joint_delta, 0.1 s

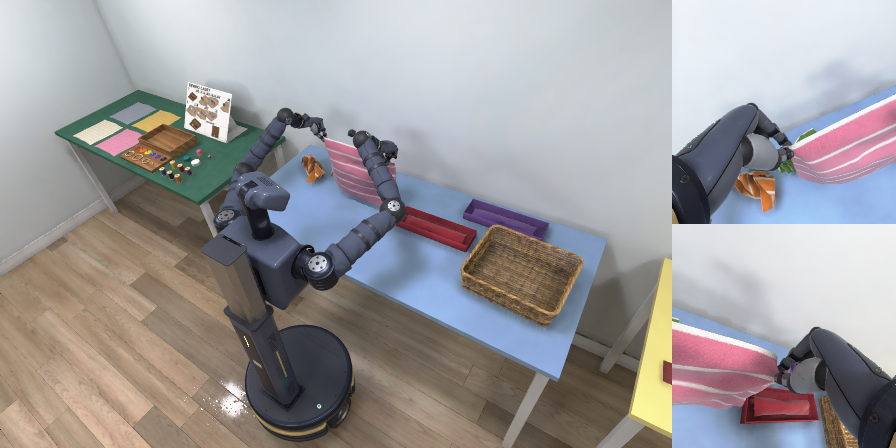R joints 102 20 -72 75 50 -97 63, 680 -124 314, 17 -5 -98, 93 -31 18, 0, tips 13 39 125, 16 52 126, 6 45 63, -10 43 56, -22 42 51. L joints 89 37 -47 77 66 -81 37, 681 214 337, 17 -34 -92, -98 0 -18, 0, tips 15 -40 125, 16 -53 126, 7 -45 63, -10 -43 56, -22 -42 51. Torso joints 584. Base. Camera -560 -869 1336, 55 48 -69, 58 -81 -10

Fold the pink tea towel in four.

R493503499509497501506500t504514495i502486495m500500500r500500500l500500501 L491505501509499504503500t501487495i502514495m500500500r500500500l500500500 B500500500
